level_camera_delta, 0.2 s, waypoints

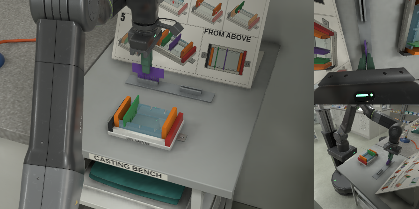R -37 758 1035, 0 100 0, -35 0 -94, 3. Camera 815, -1 65 76, 100 1 0

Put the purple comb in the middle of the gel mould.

R501476498500500500501
